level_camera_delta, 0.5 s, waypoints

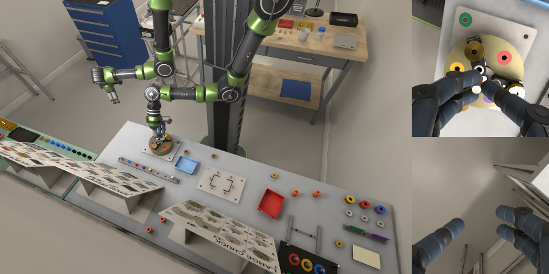R -605 846 915, 1 100 0, 34 0 -94, 34, tips 0 -26 146, 12 25 147, -12 25 146. L -278 830 619, 1 100 3, -21 3 -98, 1, tips 0 9 145, 12 -8 146, -12 -8 147. Base. Camera 1808, -4 81 58, 100 4 0

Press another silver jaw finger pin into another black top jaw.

R500500500500500500501t500499500i500500500m500499500 L500510499500500500499t500498499i500502500m500504499 B500499500
